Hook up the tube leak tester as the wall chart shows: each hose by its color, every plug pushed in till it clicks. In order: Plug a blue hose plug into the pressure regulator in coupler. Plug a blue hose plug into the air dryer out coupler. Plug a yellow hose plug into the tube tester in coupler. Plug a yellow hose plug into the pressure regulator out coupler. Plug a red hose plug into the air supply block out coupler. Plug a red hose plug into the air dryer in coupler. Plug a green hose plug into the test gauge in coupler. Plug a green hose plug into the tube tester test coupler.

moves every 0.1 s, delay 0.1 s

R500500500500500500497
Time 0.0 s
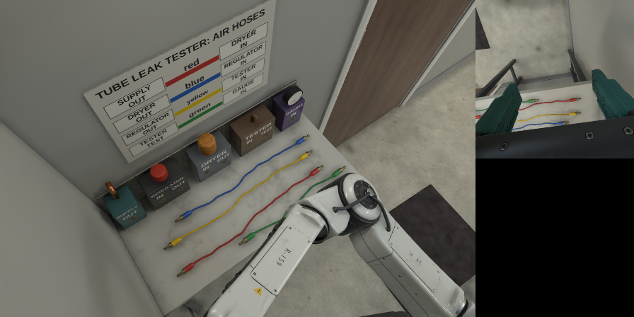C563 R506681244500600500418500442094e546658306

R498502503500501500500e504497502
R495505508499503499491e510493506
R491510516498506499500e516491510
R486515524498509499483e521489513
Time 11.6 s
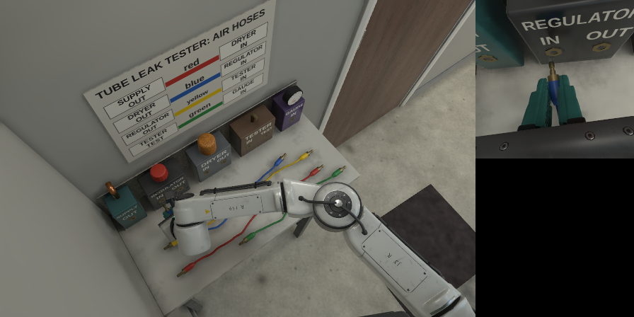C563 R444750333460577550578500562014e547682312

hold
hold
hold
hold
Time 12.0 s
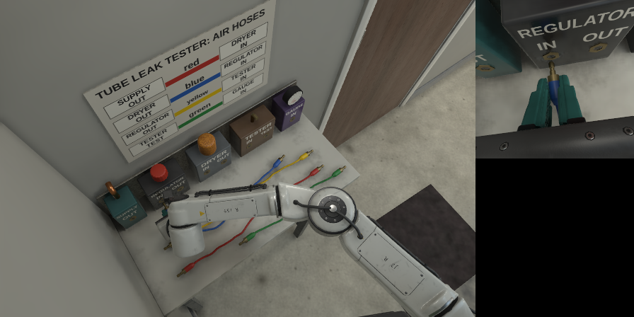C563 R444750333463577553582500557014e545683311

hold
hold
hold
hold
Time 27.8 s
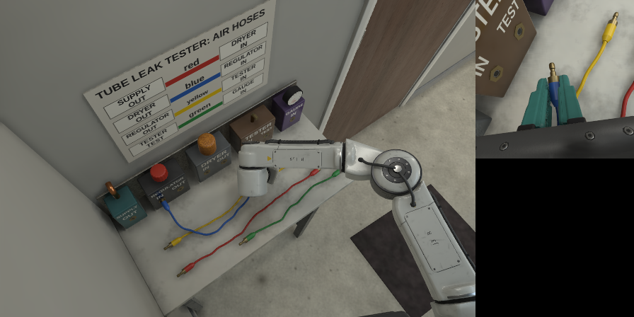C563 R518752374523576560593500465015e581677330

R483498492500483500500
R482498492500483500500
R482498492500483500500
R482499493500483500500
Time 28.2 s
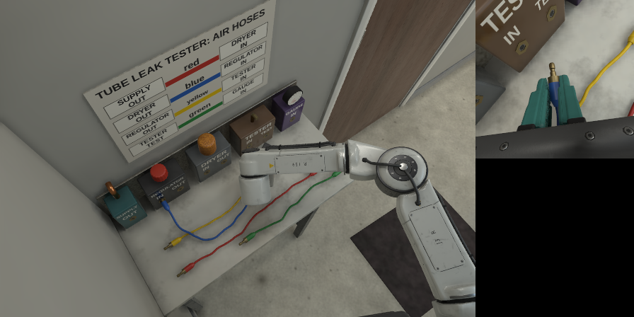C563 R510751371508576564599499489015e583675330

R482500494500484501500
R482500493499484501500
R483499493499483500500
R483499493500483500500
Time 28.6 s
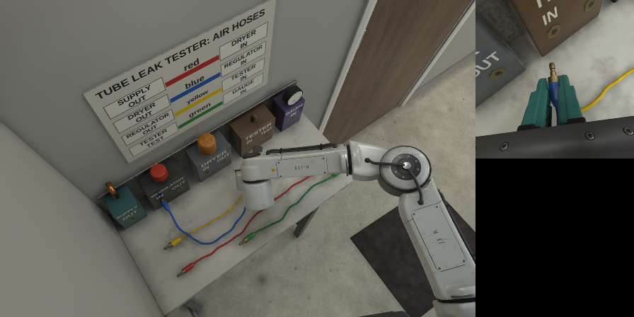C563 R503751368492576564599500513015e584674330

R483499494500483500500
R483499496500483500500
R484499497500483501500
R486499498500484501500
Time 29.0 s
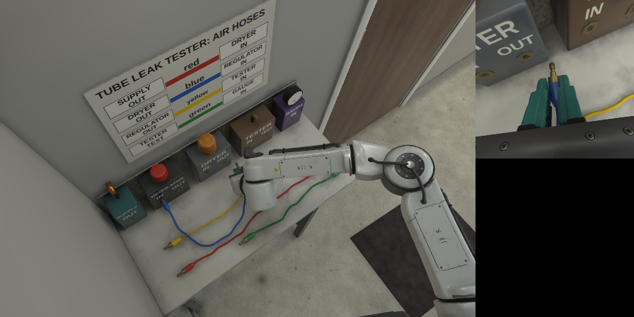C563 R495750366477577560593499537015e586674331

R488499500500486500500
R491499501500490500500
R494500502500494500500
R498500502500497501500
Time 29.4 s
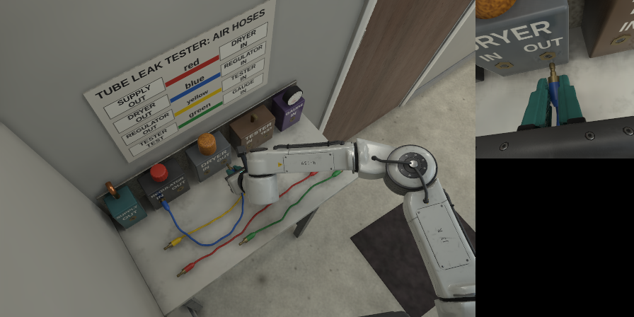C563 R490750366465576554584499555015e588675331

hold
R501499500500500500500
hold
R500500500
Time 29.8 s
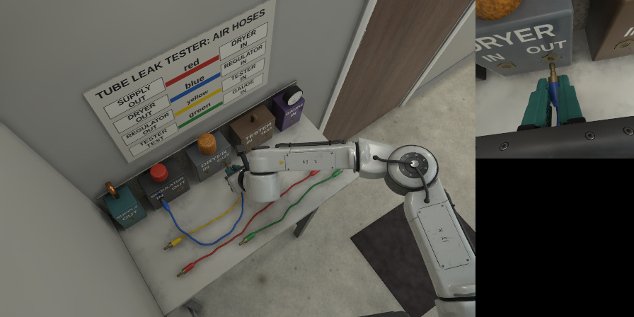C563 R489750366463576553582500557015e589676331

R499500501
R498500502
R498499502
R498499502
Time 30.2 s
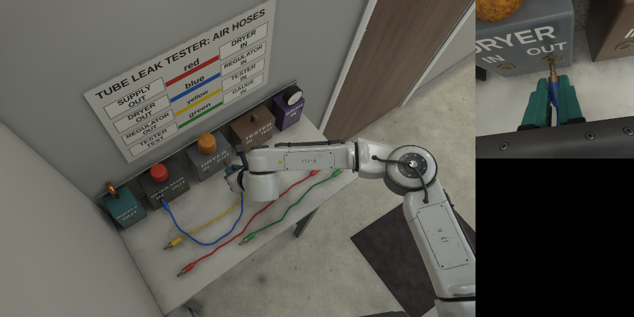C563 R489750367463576553582500557015e588676331

R498500502
R498500503
R497500503
R497499503
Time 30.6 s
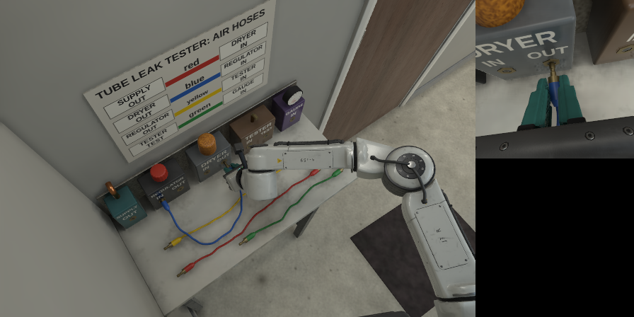C563 R488750368463576553582500557015e587677331

R498499503
R498499503
R499499503
R498500504
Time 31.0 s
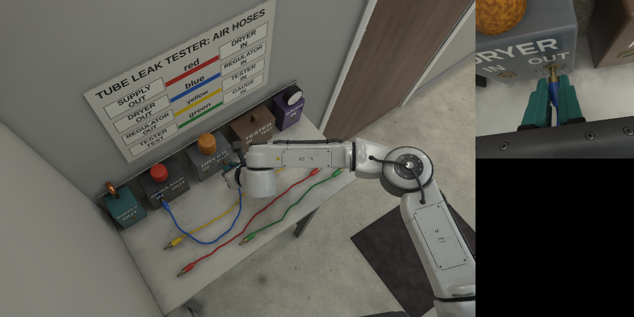C563 R487750369463576553582500557015e587677331

R498500504
R498499504
R497499504
R497499504
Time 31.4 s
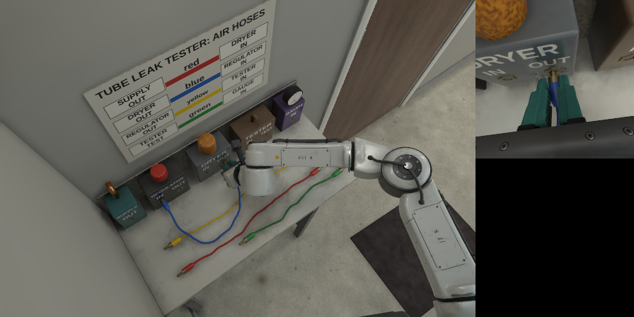C563 R486750370463576553582500557015e586678331

R498500504
R498500504
R498500505
R497500505
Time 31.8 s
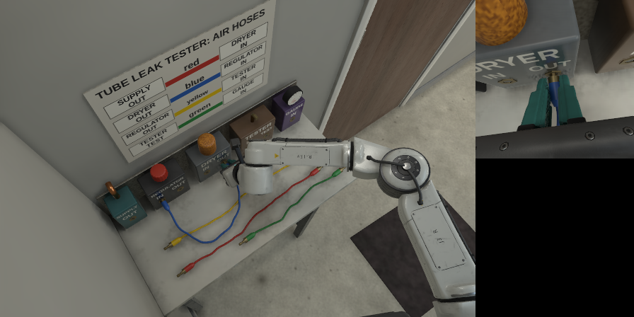C563 R486750371464577553582500557015e585678331

R497500505
R497500506
R497500505
R497500505
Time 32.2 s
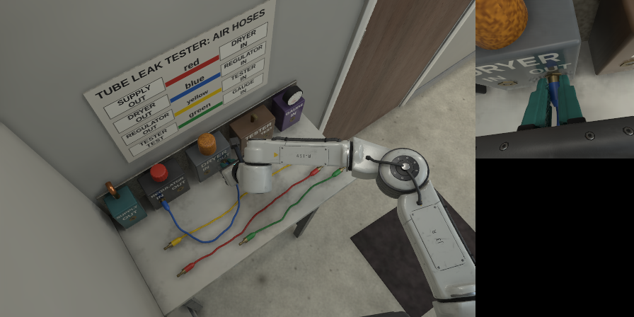C563 R485750372464577553582500557015e585678331

R497500504
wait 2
R498500502
R499500501
R500500499
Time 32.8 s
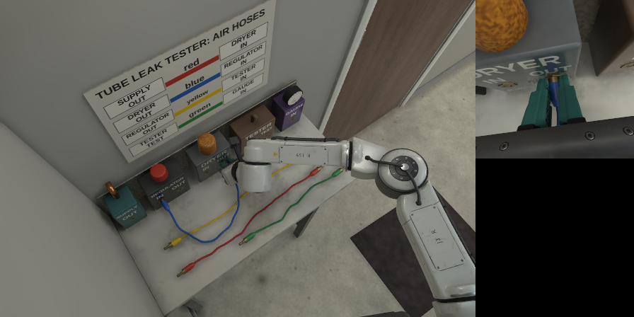C563 R485750372464577553582500557015e584678331

R501499498
R502499498
R502499497
hold
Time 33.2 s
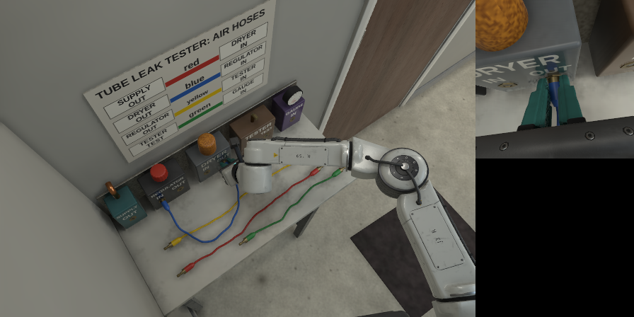C563 R485750372463576553582500557015e585678331

hold
R501499499
R500499500499500499519e499497499
Re498496499
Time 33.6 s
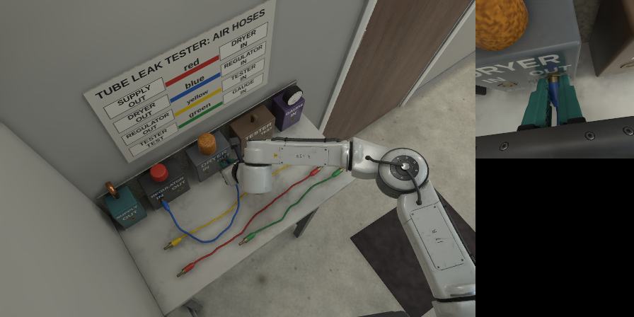C563 R485750372463576553582500557015e585678331

R500499500500500500500
hold
hold
hold
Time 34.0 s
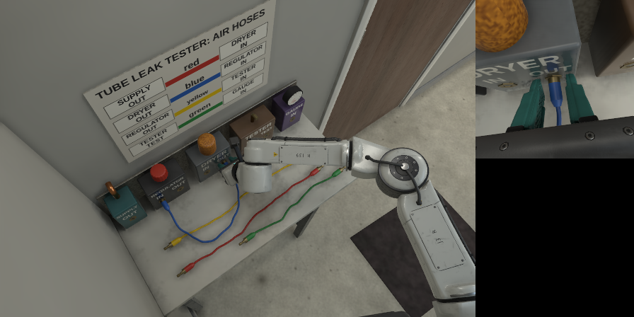C563 R485750372463576553582500557034e584677331

hold
hold
R503494496
R508488493500502500500
R516481491500506500500
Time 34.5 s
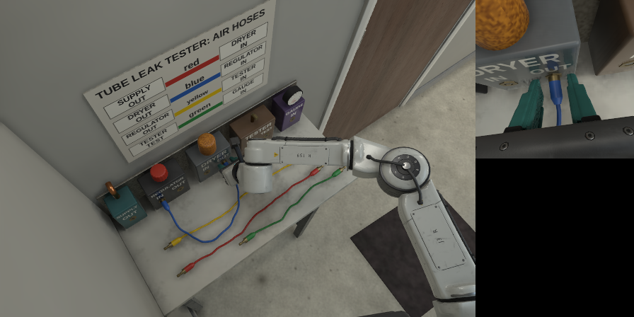C563 R486748371463576553582500557034e585677331

R523480492500511500500
R527482496500514500500
R527488500500516500500
R526492504500517500500
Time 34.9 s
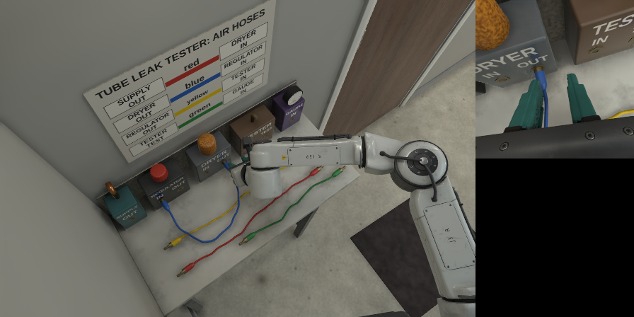C563 R496741368472576559590500543034e590669331

R524495506500518499500
R524497508500518499500
R523498508500517500500
R524497508500517500500
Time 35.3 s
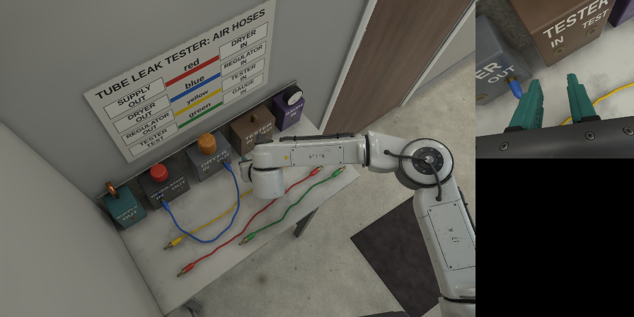C563 R506739371488576564598500519034e591666330

R523498508500517500500
R523499508500517500500
R523499508500517499500
R523499508500517499500
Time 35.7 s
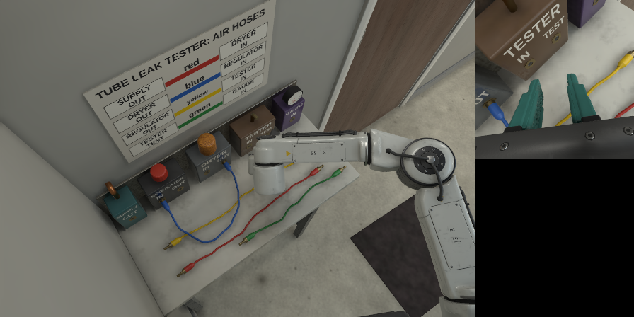C563 R516739374504576564600500494034e591666330

R523500507500517500500
R524500507500517500500
R524500507500517500500
R524501507500517500500
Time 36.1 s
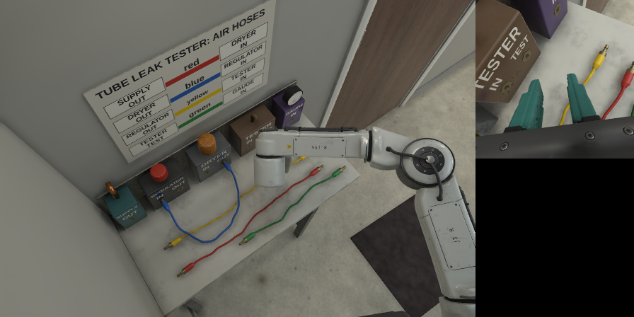C563 R526739378520576561595500469034e592666331

R524503508500517500500
R523503508500517499500
R522503507500517499500
R521504506500517500500
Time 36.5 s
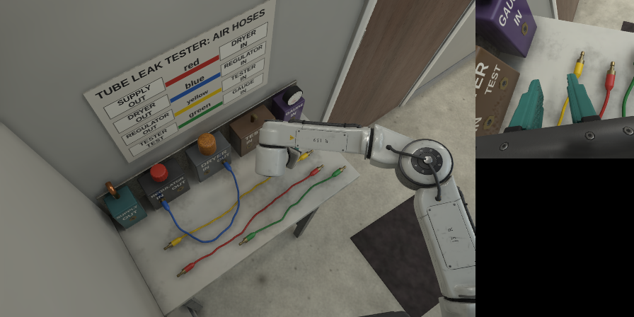C563 R536740381535576555585500447034e592668331

R522505507500517500500
R522509507500517500500
R522514506500516500500
R520520505500514500500
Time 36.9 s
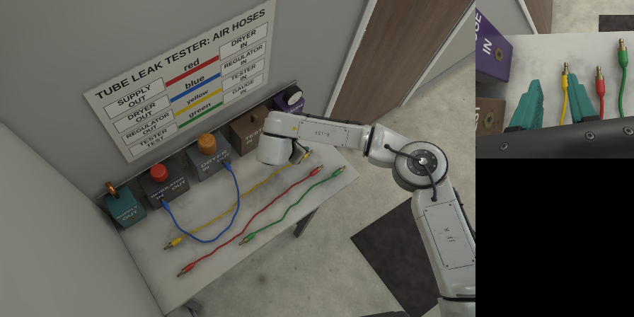C563 R545743384547576544569500427034e592671331

R516523504500512500500
R509521502500507500500
R503515500500503500500
R500507499
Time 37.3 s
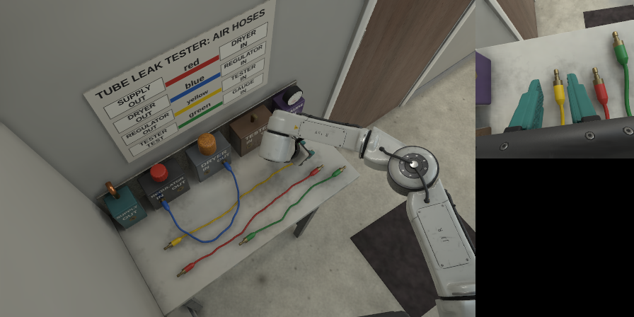C563 R551752385553577537558500418034e591678332

hold
hold
R500504500
R501508500
R500511499
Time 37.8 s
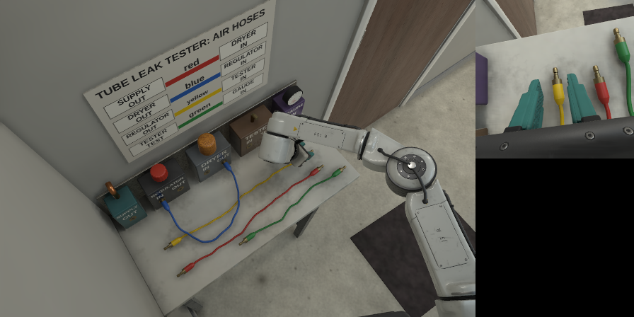C563 R551754385553577537557500418034e590680332

R500511499
R499511499
R500509499
R500506499
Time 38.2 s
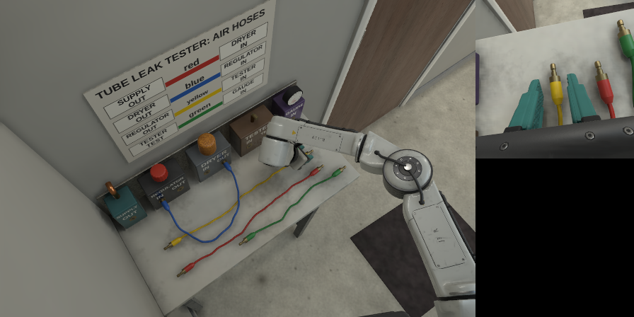C563 R551759385553577537557500418034e590683332

R501503500
R500501500
hold
R500500500500501500466
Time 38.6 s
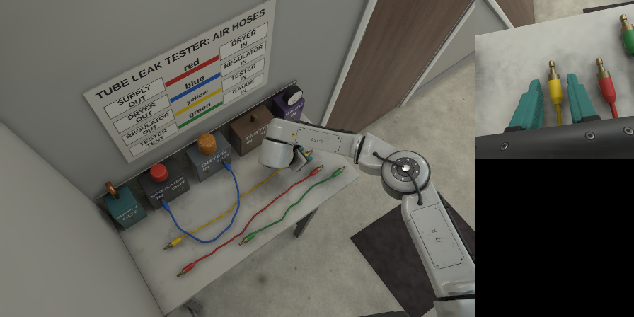C563 R551761384553577537557500418034e590684332

hold
R500500500500500500500
hold
hold
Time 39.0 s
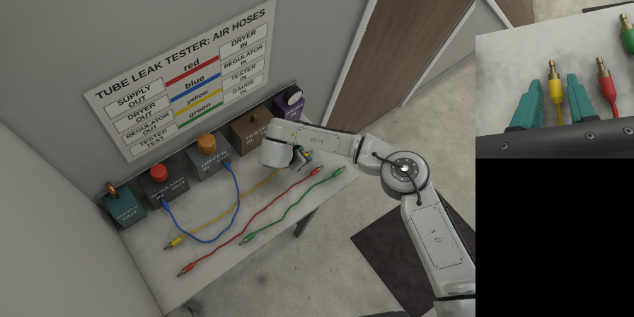C563 R550761385553577536557500418029e589684332

R501499499
hold
hold
hold
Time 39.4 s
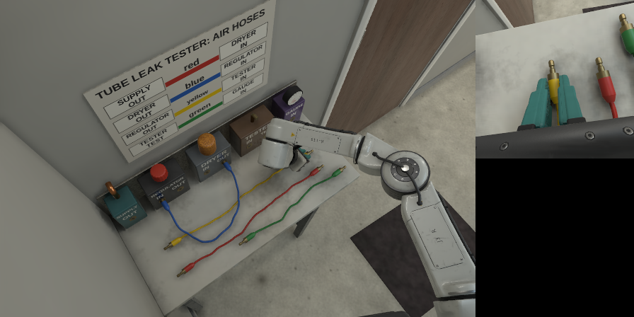C563 R551761384553577536557500418015e589684332

hold
R499494500500497500500
R498488500500494500500
R495485499500490500500
R491486498500487500500
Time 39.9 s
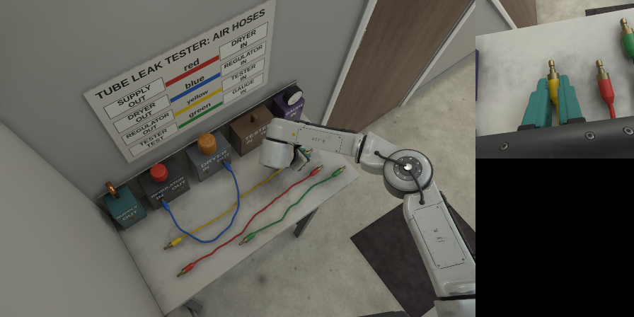C563 R550758385552576539560500420015e591682332

R487487497500484500500
R485489496500483500500
R484491496500483500500
R484493496500483500500
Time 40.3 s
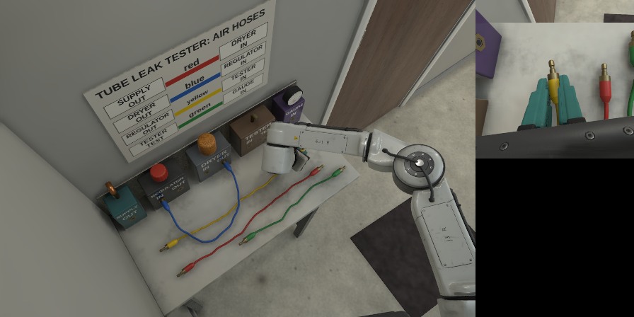C563 R545753383542576549576500435015e594676332

R484495496500483500500
R484496497500483500500
R485497497500483501500
R485497496500483501500
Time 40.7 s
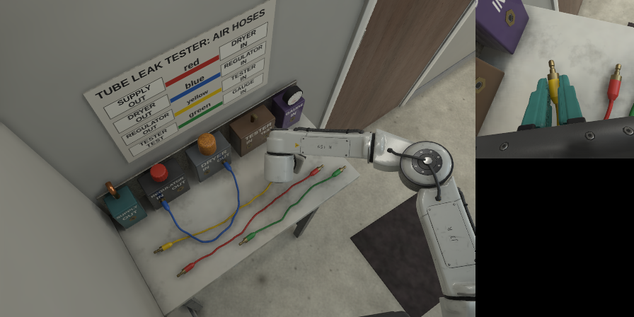C563 R538751382529576558590499456014e596673332

R484498496500482500500
R483498496500482500500
R483499496500483500500
R482500495500483500500
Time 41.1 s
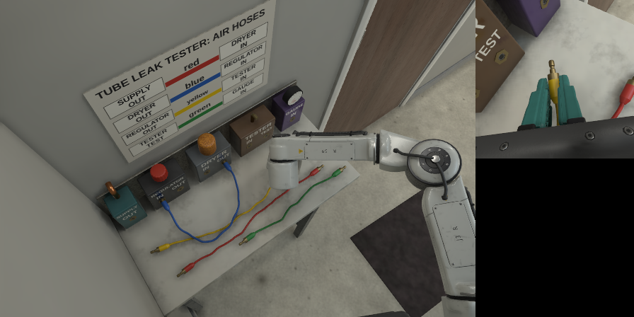C563 R532750380513576563598500481014e599670332

R482501495500483500500
R484499496500483501500e505497500
R484499497500483501500e505497500
R485499498500483500500e506498500
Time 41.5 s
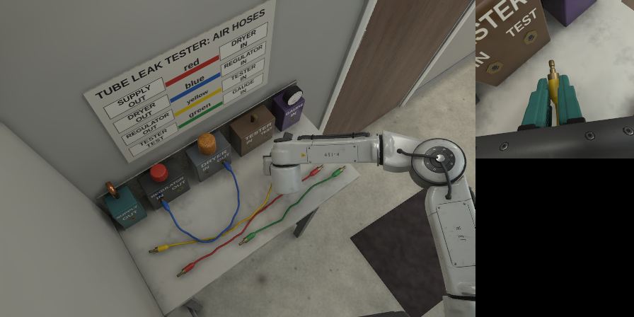C563 R524750379497576565600500506014e600670332

R485500498500482500500
R484500498500482500500
R484499498500483500500
R485499500500483500500
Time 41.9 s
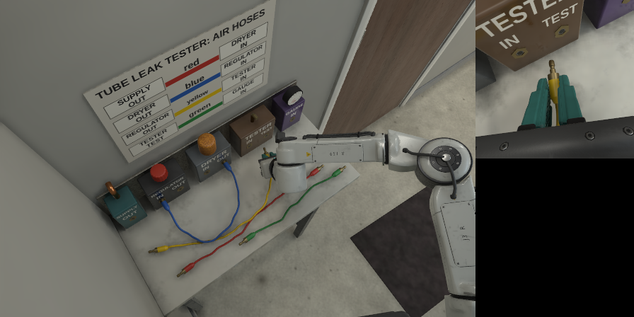C563 R517750378481576562595499531014e603669332

R487499502500484501500
R489500503500486501500
R492500504500490500500
R495500504500493500500
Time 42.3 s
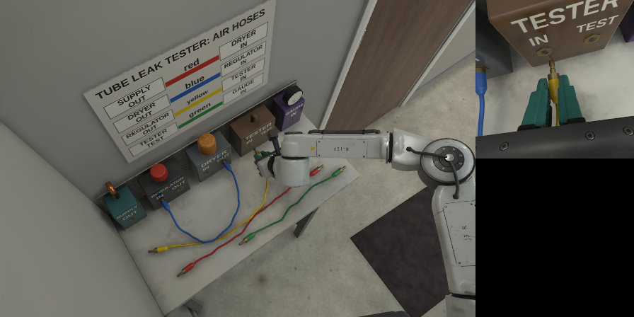C563 R511750378467576556586500552014e605671333

hold
hold
hold
hold
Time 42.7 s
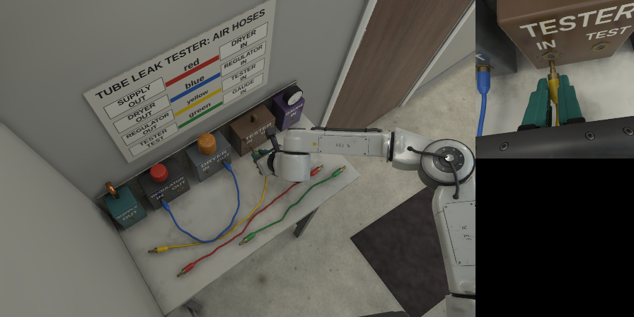C563 R510750380463576553582500557014e606672333

hold
R500500500
R499500501
R498501503
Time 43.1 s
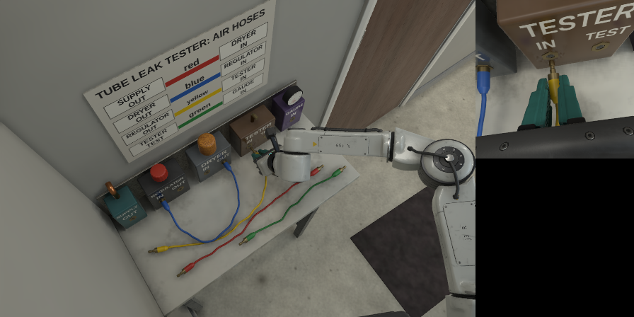C563 R510750380463576554582500557014e606672333

R497500503
R498499503
R498499503
R498499503
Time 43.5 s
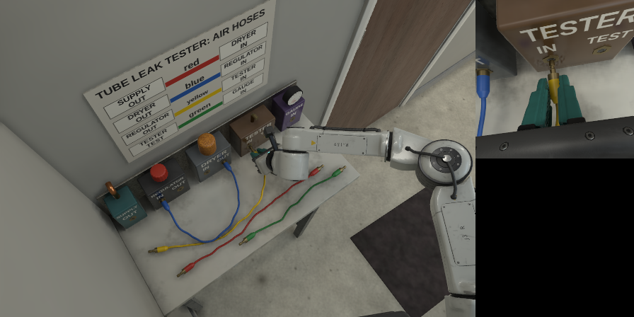C563 R509750381463576554582499557014e605673333

R498499503
R498500503
R498500503
R498500503
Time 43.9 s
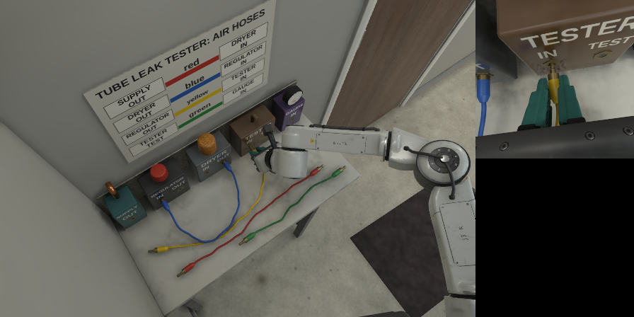C563 R508750382463576553582500557014e604673333

R498499503
R498499504
R497499505500500500500
R498499505
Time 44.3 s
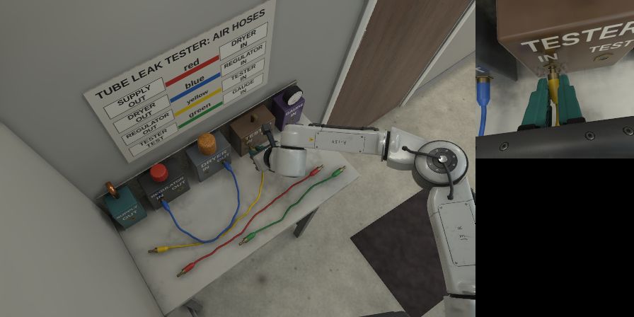C563 R508750383464576553582499557014e603674333

R498500504
R498500504
R498500504
R498500505
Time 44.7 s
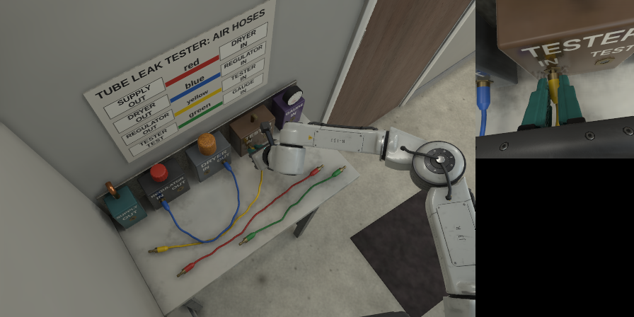C563 R507750384464577553582500557014e603674333

R497500506
R497500506
R496500506
R496500506
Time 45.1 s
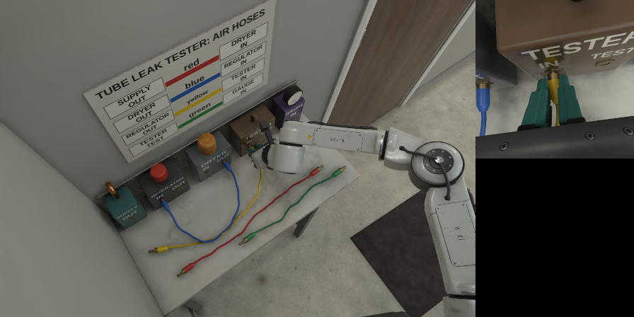C563 R507750385464577552582500557014e602675333

hold
R496500505
hold
hold
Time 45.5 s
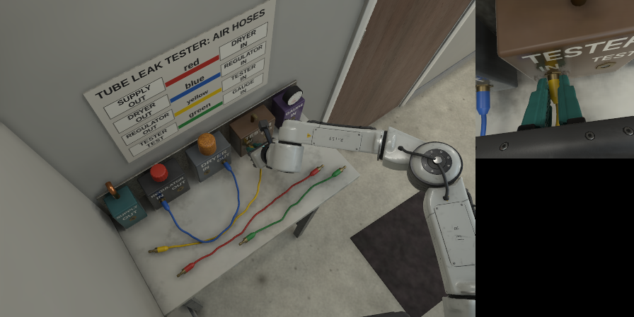C563 R506750385464577552582499557014e601675333

R498499503
R500499502
R501499500
R501499499
hold
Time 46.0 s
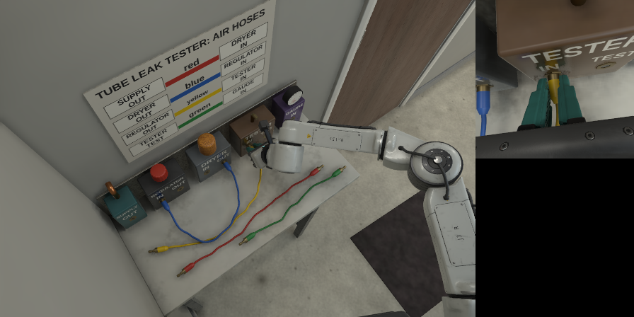C563 R506750385464577553582500557014e602675333

R501499498
hold
hold
R500499499
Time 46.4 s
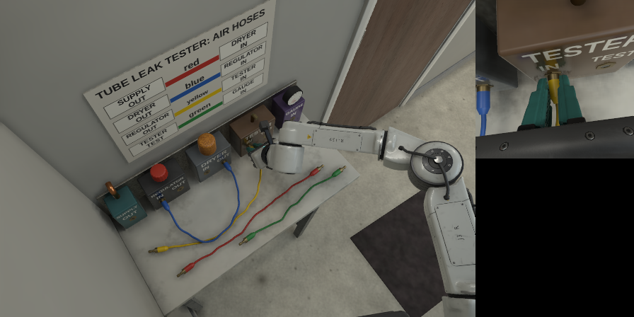C563 R506750385463576553582500557014e602675333

R500500500500500500519
hold
R500500500
hold
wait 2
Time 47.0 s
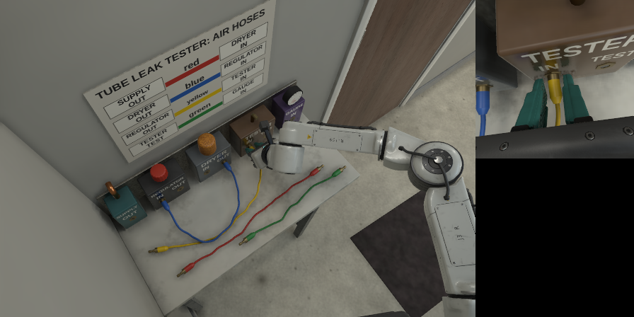C563 R506750385463576554582500557028e602675333

hold
hold
R501493495
R502486489500498500500
R498480480500495500500e506482498
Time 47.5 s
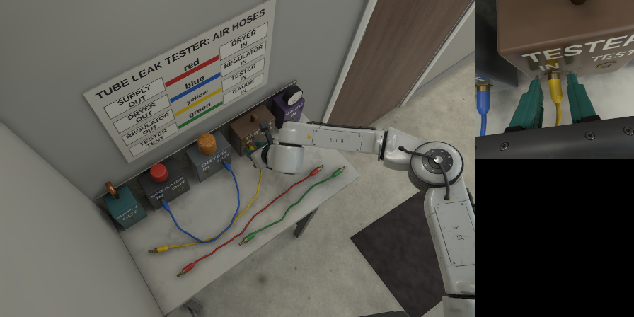C563 R506750385463576553582500557033e602674333

R492480473500492500500e504481497
R484483468500489500500
R478488466499487500500
R471491464499485500500
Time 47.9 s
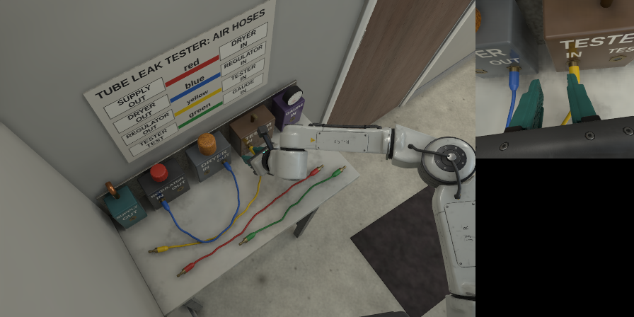C563 R503742374458576549576500565033e604667332

R467494464500485500500
R465497465500484500500
R464499466500484500500
R465499466500484500500
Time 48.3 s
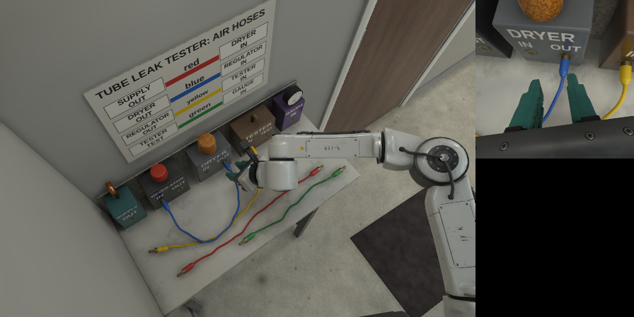C563 R490739359448576539559500581033e598668332

R467499465500484500500
R467499466500485500500
R466500466500485500500
R466501465500484500500
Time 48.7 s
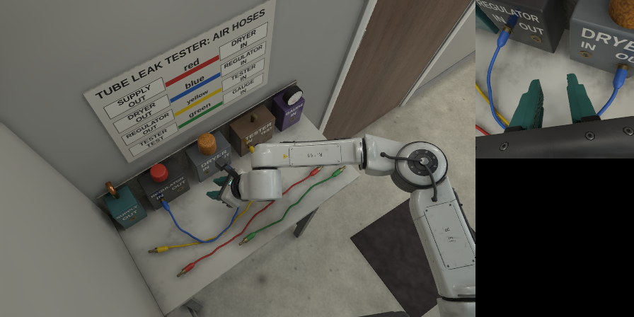C563 R475739345441577526539499592033e589672331

R467502465500484501500
R467502466500484501500
R467502466500485500500
R467503467500485500500
